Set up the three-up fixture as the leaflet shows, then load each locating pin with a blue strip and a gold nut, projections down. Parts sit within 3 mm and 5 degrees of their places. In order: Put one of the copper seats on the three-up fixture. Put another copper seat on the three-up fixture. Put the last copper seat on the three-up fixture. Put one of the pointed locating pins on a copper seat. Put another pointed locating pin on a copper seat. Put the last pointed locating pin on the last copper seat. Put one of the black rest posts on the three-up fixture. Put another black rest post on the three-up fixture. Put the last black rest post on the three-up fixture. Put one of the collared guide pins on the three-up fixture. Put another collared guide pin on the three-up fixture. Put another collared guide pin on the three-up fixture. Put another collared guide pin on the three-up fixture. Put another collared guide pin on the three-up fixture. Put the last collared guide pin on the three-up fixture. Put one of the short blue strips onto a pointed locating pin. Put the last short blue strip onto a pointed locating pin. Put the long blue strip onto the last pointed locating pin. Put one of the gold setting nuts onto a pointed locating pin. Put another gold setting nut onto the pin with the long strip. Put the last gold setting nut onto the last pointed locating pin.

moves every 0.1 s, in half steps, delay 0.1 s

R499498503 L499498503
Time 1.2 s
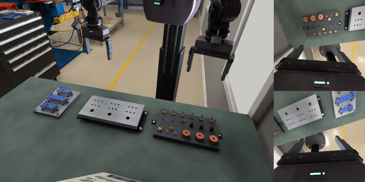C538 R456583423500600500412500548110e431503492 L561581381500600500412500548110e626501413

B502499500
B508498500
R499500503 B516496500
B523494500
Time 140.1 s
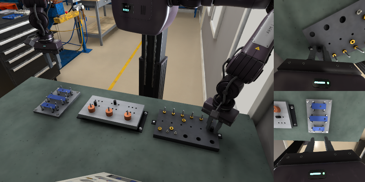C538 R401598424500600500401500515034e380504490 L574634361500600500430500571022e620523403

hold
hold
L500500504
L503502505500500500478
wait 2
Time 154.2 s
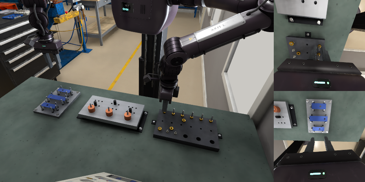C538 R401598424500600500401500515034e380503490 L530630386500600500526500597018e593523373

L500510500
L501504502
hold
hold
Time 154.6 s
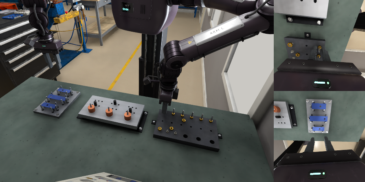C538 R401598424500600500401500515034e380503490 L529632386500600500526500596018e592524373

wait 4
L499500503
hold
L499500503
L497500504500500500482
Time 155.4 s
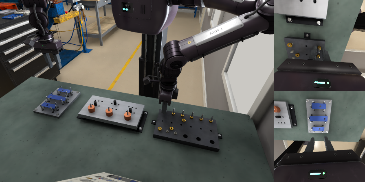C538 R401598424500600500401500515034e380503490 L529632386500600500526500597018e592525373

hold
hold
hold
hold
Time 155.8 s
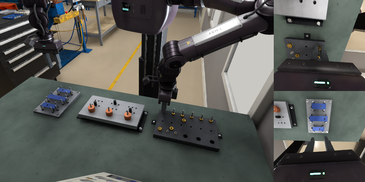C538 R401598424500600500401500515034e380503490 L529632386500600500526500597005e592525372

hold
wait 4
L501494502
L503490501
L503486501
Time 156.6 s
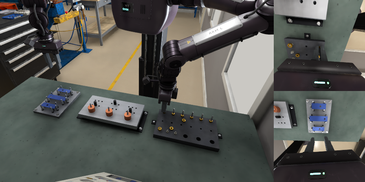C538 R401598424500600500401500515034e380503490 L529631386500600500526500596004e592525372

L503484501
L504482503
L502478504
L499472503
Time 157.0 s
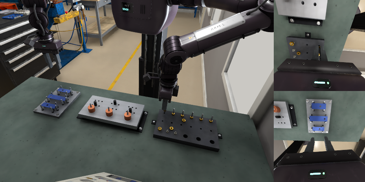C538 R401598424500600500401500515034e380503490 L529628387500600500526500596004e593523373

L498468501
L494462501
L487460502
L478466505
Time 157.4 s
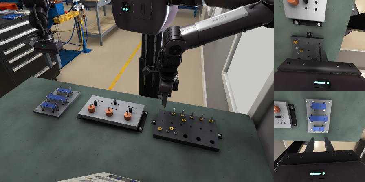C538 R401598424500600500401500515034e380503490 L528620387500600500526500597004e594521374

L469474505
L460484505
L452490506
L445496510
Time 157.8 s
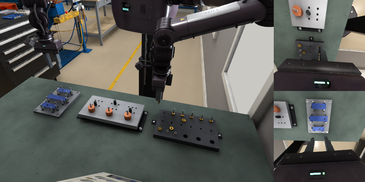C538 R401598424500600500401500515034e380503490 L520615387500600500526500596004e587519370

L438500511
L430500508e412496472
L424498509
L416498511
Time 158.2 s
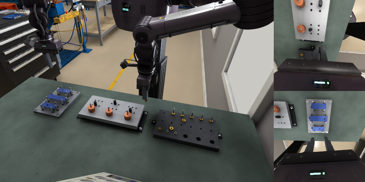C538 R401598424500600500401500515034e380503490 L505615389500600500526500596004e570519363

L411500511
L412498508e399490499
L412496508e403476506
Re500502496 L412496508
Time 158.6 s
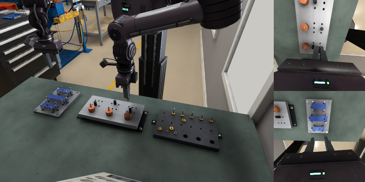C538 R401598424500600500401500515034e380503490 L485615391500600500526500596004e548518361

L416498511
L420498511
L428502509
L434498506
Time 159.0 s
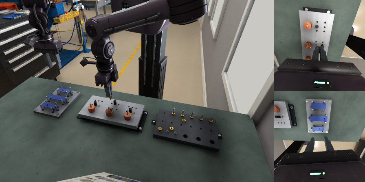C538 R401598425500600500401500515034e380504491 L466615393500600500526500597004e529517365

L441498507e443494524
L447500506e445482528
L455502505
L464504505
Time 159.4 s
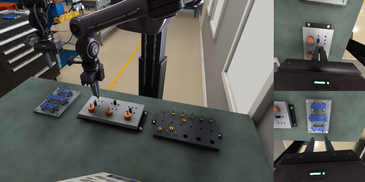C538 R401598425500600500401500515034e380503490 L452616395500600500526500596004e516516371

L470508504
L481520503
L487526502
L494524501
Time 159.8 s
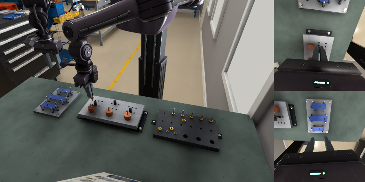C538 R401598424500600500401500515034e380504490 L446619396500600500526500597004e510518374

L501522502
L504516503
L503510501
hold
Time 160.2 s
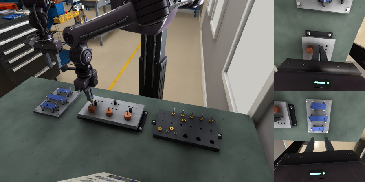C538 R401598424500600500401500515034e380504490 L445624396500600500526500596004e509521375

hold
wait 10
L501500502
L501502502
L503504501
